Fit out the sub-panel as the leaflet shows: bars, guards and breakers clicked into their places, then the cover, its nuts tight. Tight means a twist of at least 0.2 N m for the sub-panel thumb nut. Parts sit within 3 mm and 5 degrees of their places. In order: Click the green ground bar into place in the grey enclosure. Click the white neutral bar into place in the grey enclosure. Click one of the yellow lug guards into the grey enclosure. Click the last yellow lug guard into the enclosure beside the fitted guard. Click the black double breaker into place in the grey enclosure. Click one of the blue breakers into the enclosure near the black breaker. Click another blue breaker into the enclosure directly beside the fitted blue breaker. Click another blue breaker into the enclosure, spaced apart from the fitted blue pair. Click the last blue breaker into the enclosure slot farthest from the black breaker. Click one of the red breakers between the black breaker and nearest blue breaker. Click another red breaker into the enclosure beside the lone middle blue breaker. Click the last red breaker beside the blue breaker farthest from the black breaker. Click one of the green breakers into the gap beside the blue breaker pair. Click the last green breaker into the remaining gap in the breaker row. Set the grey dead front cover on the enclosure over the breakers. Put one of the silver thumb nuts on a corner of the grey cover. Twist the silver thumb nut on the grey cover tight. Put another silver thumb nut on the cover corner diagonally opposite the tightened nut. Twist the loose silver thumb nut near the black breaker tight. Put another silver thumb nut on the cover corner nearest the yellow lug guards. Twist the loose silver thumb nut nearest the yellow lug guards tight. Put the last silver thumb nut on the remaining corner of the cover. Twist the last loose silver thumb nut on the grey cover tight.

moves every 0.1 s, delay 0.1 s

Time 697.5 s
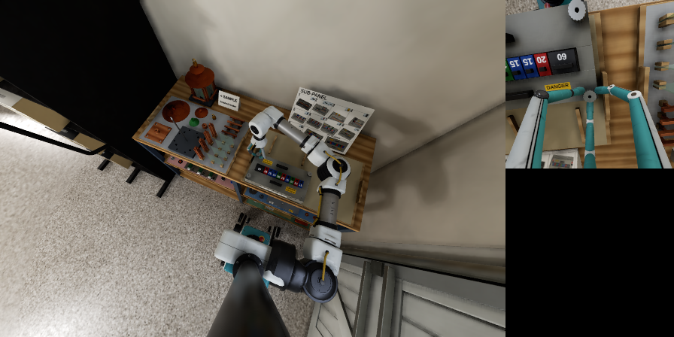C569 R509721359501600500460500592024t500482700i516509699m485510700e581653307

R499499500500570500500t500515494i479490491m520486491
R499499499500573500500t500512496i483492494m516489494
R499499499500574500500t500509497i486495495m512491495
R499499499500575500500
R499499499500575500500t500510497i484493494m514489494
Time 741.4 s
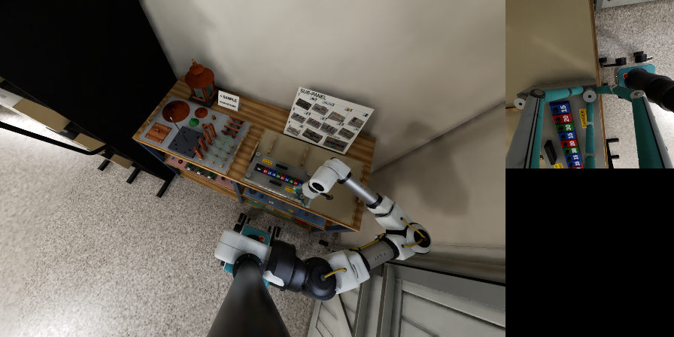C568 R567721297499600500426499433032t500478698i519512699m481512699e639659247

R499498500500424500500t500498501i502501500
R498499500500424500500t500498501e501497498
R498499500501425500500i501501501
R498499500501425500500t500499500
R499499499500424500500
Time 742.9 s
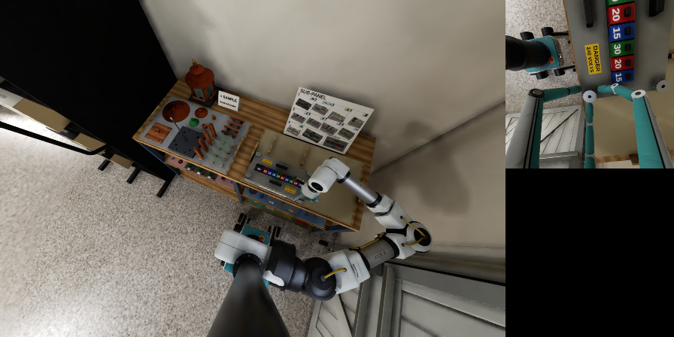C568 R567721297501600500575500566037t500475699i522513700m478512699e639658248

R499498499500425500500
R499499500500425500500
R498499500500424500500e503497494
R498499500500424500500
R499499499500428500500
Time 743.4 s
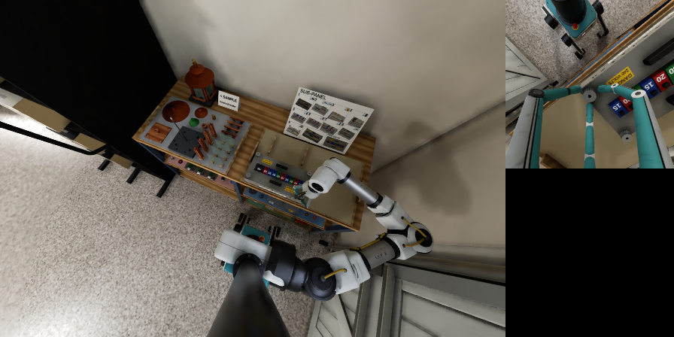C568 R567721297500600500482500598037t500475699i522513700m478512699e639657247

R499499499500447500500
hold
hold
hold
hold
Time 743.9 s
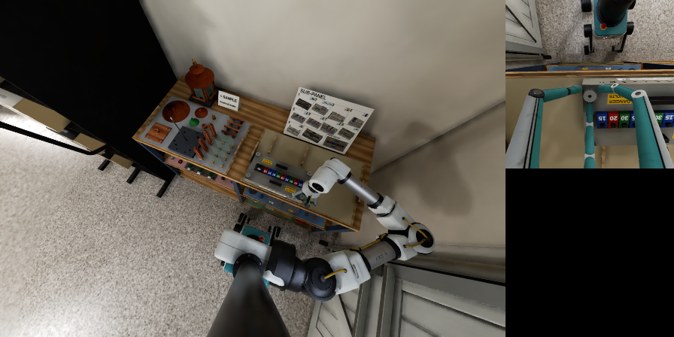C568 R567721297500600500440500580037t500475699i522513700m478512699e639657247

hold
Rt500502501i497498500m502499501
R498499499500501500500t500508501i493495500m507496501
R498499499500502500500t500512500i491494500m510495500
R498499499500504500500t500506498i493496498m507496498
R498499500500506499500t500510496i486492495m514492495
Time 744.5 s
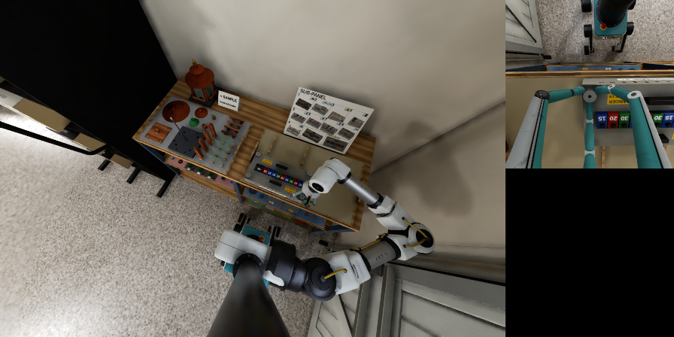C568 R567721297500600500441500581023t500482700i516509700m484509700e639657247

R498499500500511499500t500516494i478488491m521488491
R498499500500528500500i478488491m521488491
R499498499500548500500
R499498499500563500500e502499495
R498498499500571500500
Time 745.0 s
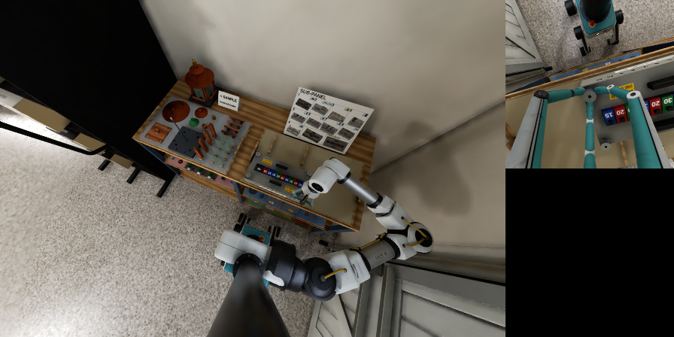C568 R567721297500600500472500596020t500483699i515508699m486509699e639658247

R498498500500573500500m519487492
R498498500500574500500
R498498500500575500500
R498498499500575499500e502500497
R498498499500575499500
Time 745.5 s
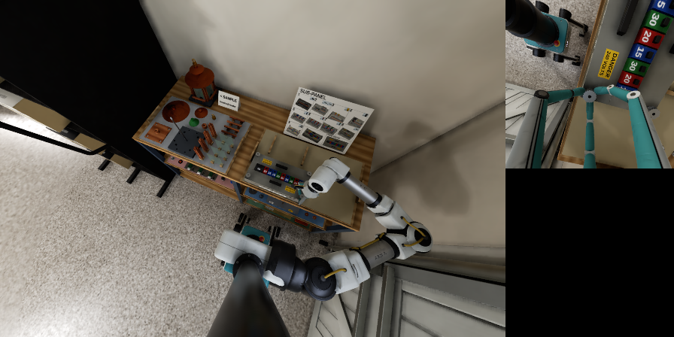C568 R567721297500600500574500568020t500483699i515508699m486509699e639658248

R499498499500575500500
R499498500500575500500
R499498500500575500500
R498498500500575500500e501499496
R498498500500575499500
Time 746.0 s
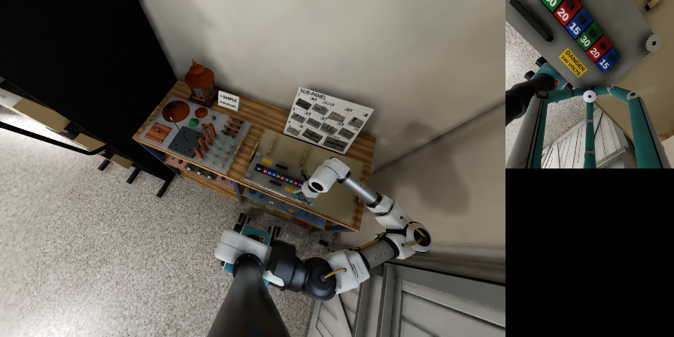C568 R567721297500600499596500472020t500483699i515508699m486509699e639659247

R499498499500575499500i478490491m519486492
R498499499500575500500
R499499499500575500500
R499498499500575500500e502500494
R498498499500575500500
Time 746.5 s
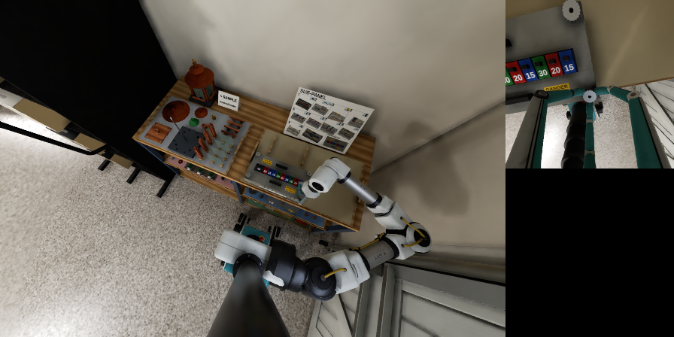C568 R567721297499600499525499403020t500483699i514508699m485508699e639659247

R498498500500575499500
R498498499500575500500
R498498500500575500500
R498498500500575500500e502499494
R498498500500575500500
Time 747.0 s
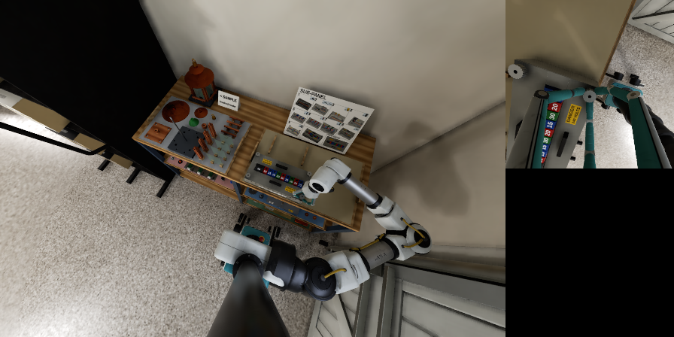C568 R567721296499600500430499429020t500483699i514508699m485508699e639660246

R498498500500575500500
R498499499500575500500
R499498499500575500500
R498498500500571500500e501500497
R498498500500552500500
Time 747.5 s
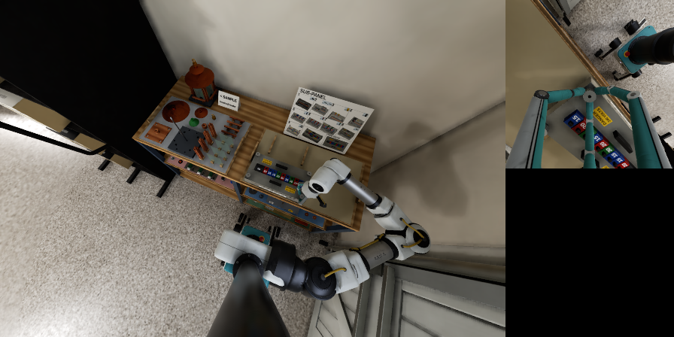C568 R567721297499600501403499523020t500483699i514508699m486508699e639660247

R498498500500530500500
hold
hold
hold
hold
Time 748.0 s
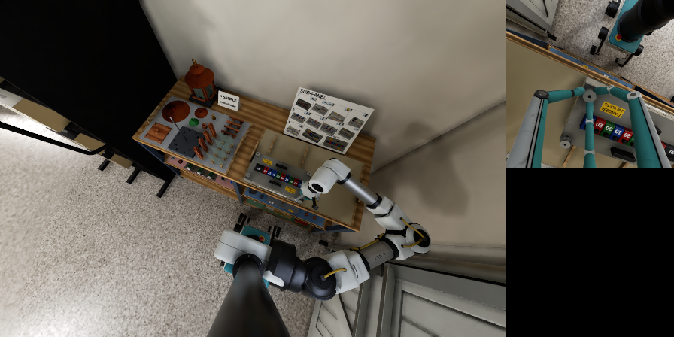C568 R567721297499600501412499547020t500483699i514508699m485508699e639660247

R499498499500499500500t500511497i484492494m515490494
R499498499500494500500t500504499i494497498m505497498
R499498500500474500500t500499500i501500500m499500500
R499499500500453499500t500499500i501501500m499501500
R499499500500437499500t500498500i501500500m499501500
R498499499500429499500t500498500i501500500m499501500e502497496
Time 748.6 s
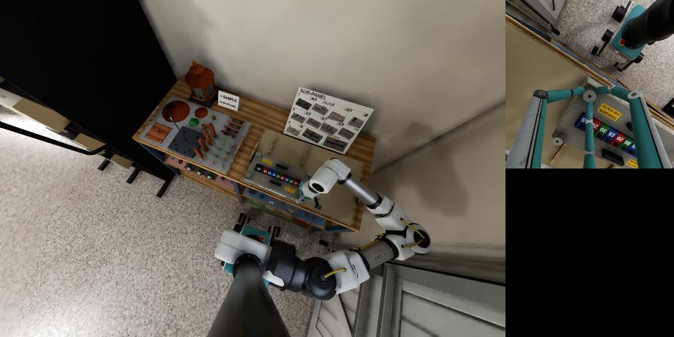C568 R567721297499600501402499518025t500481699i516510700m484509699e639660247

R499499499500426500500t500495500i505502500m495503500
R499499499500425500500t500495500i507503500m495503500
R499499500500424500500i505503500
R498499500500424500500i501501500
R498499500500424500500
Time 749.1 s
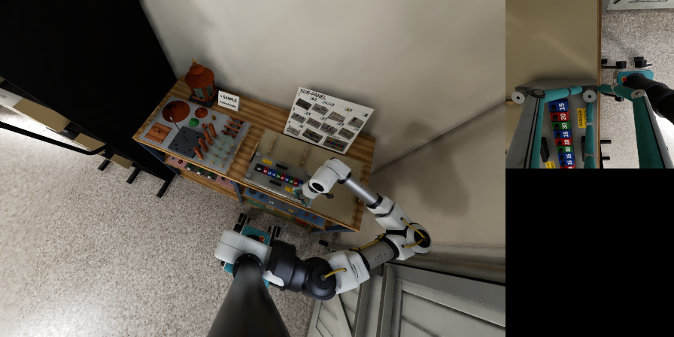C568 R567721297499600500433499426037t500475699i523513700m478512700e639660247

R498499499500424500500e501497497
R499499499500424500500
R499498499501425500500
R499499500500425500500
R499499500500425500500m500501500
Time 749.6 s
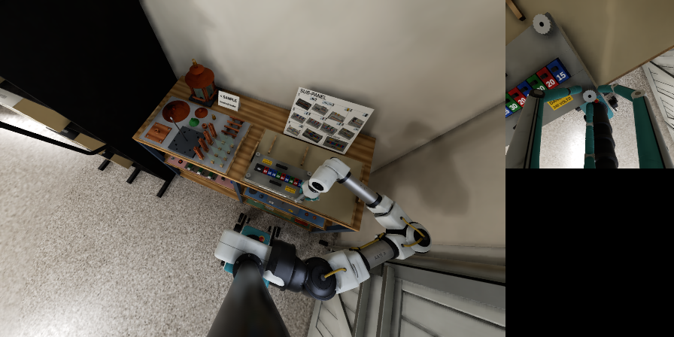C568 R567721297499600499530499405037t500475699i522513700m478512700e639659247

R498499500500424500500e501497498
R498499499500424500500
R498498499501424500500
R499499499500424500500
R499499500500424500500
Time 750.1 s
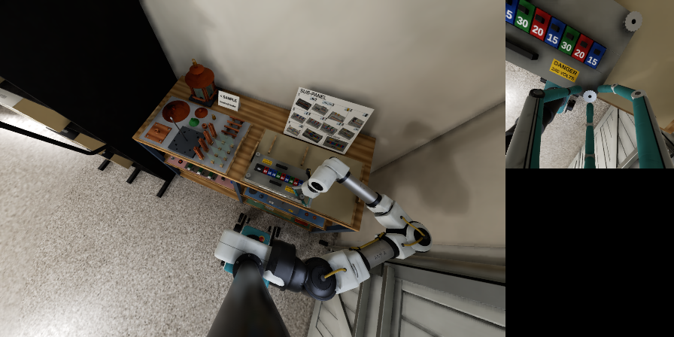C568 R567721297500600499598500478037t500475699i522513700m478513700e639659248

R499499499500425500500e502497495
R498499500500425500500
R499499499500425500500
R499499499500424500500
R499499499500424500500
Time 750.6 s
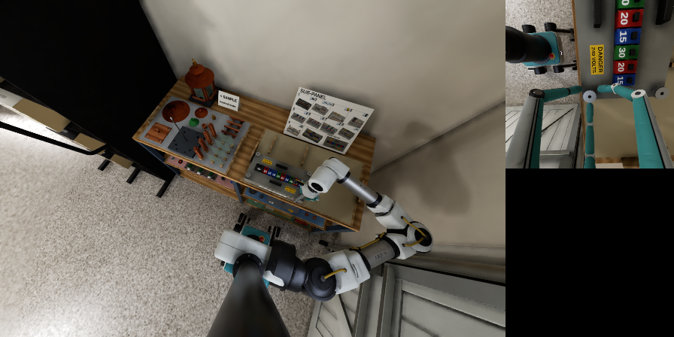C568 R567721297500600500568500573037t500475699i522513700m478513700e639658247

R499499499500424500500e502497494
R498499499500424500500
R498498500500424500500
R498499500500428500500
R499499500500448500500
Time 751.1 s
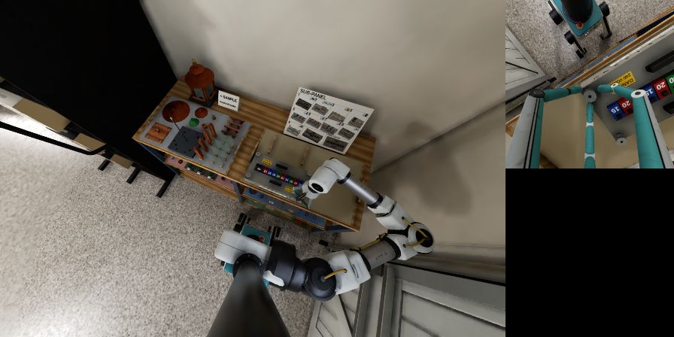C568 R567721297500600500471500596037t500475699i522513700m478513700e639657247

R499499499500470500500
hold
hold
hold
hold
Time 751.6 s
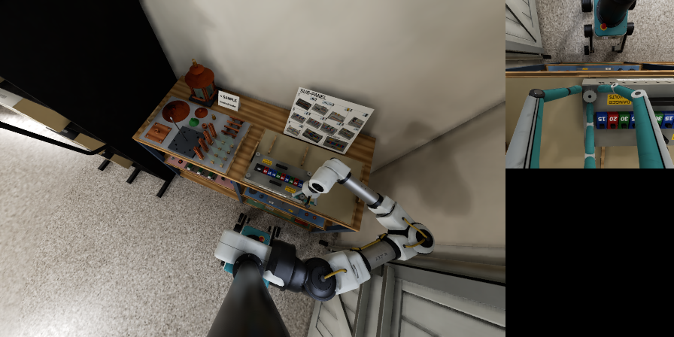C568 R567721297500600500440499580037t500475699i522513700m478513700e639657247

Rt500502500i497498500m502498500
R499499500500501499500t500508500i492496500m507495500
R499499500500503499500t500503500i498499500m502499500
R498499500500504500500t500505499i493496498m507496498
R498499500500506500500t500511497i486492495m514492495
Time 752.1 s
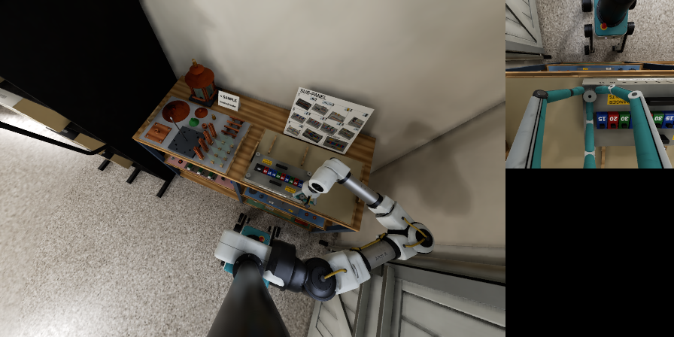C568 R567721297500600500441500581026t500480699i517510699m483510699e639657247

R498499499500510500500t500516495i480488493m520488493
R499499499500528500500
R499499499500548500500i482489493m518490493e501498496
R499499499500563500500i481490493m518489493
R498499500500571500500i480490492m518488493
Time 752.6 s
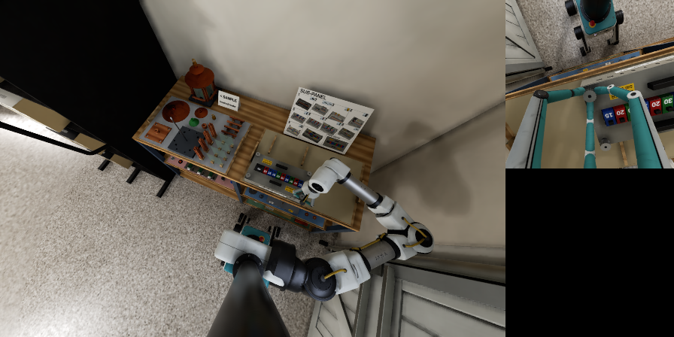C568 R567721297500600500481500598020t500483698i515508699m486509699e639657247

R498499500500574500500t500514496i479490492
R498499500500575500500
R498499500500575499500m518487492
R498499500500575499500t500514495e502499497
R498499500500575500500
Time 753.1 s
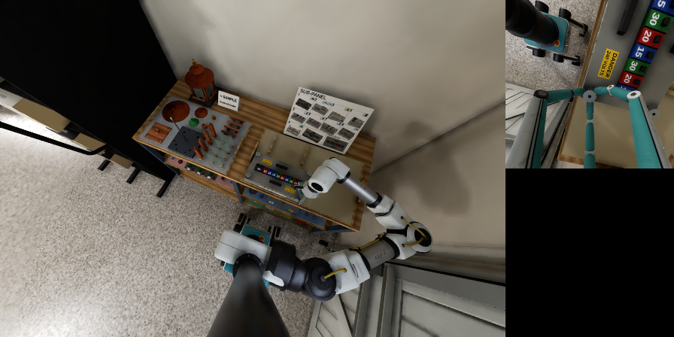C568 R567721297501600500574500568020t500483698i514508699m486509699e639658248

R499498499501575500500
R499499499500575500500
R499499500500575500500
R498499500500575500500
R498498500500575500500e502500495
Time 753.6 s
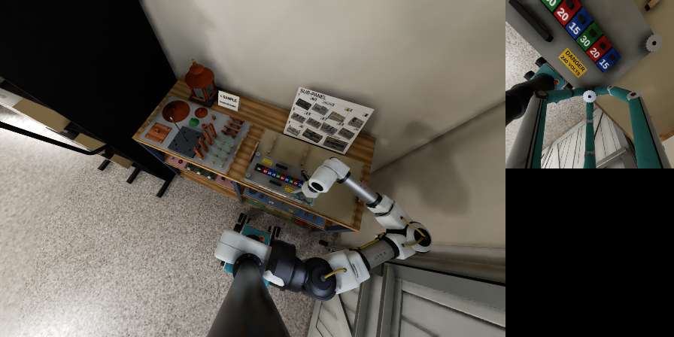C568 R567721297500600499596500472020t500483698i514508699m486508699e639659247

R498499500500575500500
R499499500500575500500
R499499500500575500500
R499499499500575500500e501500494
R498499500500575499500
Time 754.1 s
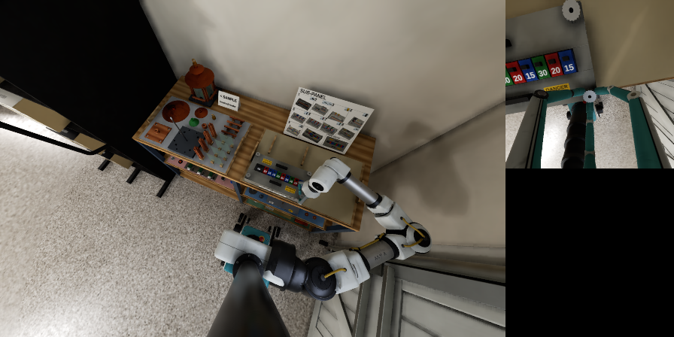C568 R567721297499600499525500403020t500483698i514508699m486509699e639659247

R498498500500574499500
R498499500500574500500
R499499500500575500500t500513496i479490492e502500494
R499499499500575500500
R499499499500575500500
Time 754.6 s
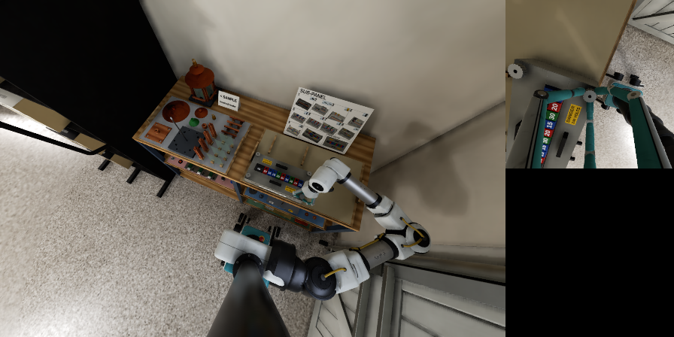C568 R567721297499600500430499428020t500483698i514508699m486509699e639660247

R498499500500575500500
R498498500500575500500
R498499500500575500500e501500497
R499499500500571500500
R499499499500552500500
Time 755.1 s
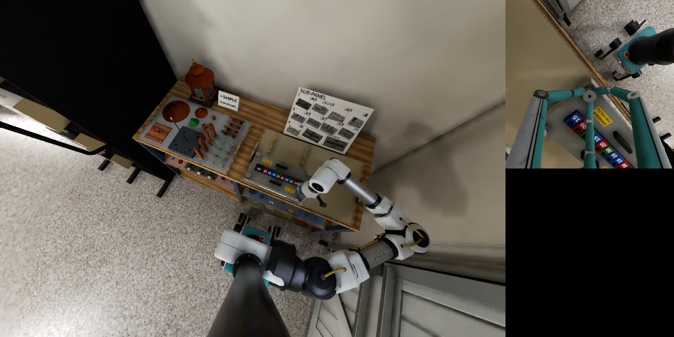C568 R567721297499600500402499522020t500483698i514508699m486508699e639660247

R499498499500530500500
hold
hold
hold
hold
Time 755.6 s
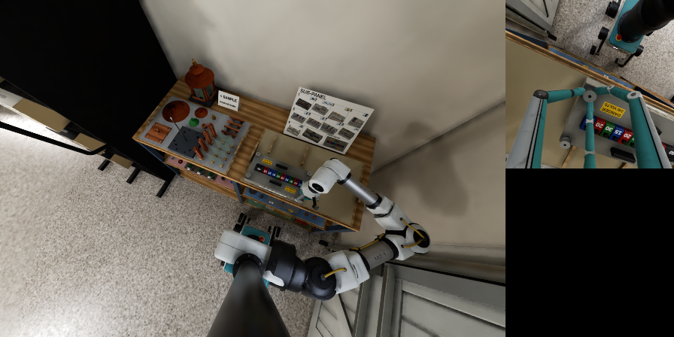C568 R567721297499600500412499547020t500483698i514508699m486509699e639660246

R498499500500499500500t500510497i484493494m514490494
R498499500500494500500t500503499i494498498m505497498
R499499500500475500500t500499500i501500500m499500500
R499499500500454499500t500499500i501501500m499501500
R499499500500438499500t500499500i502501500m499501500
R498499499500430500500t500498500i502500500m499502500e502497496
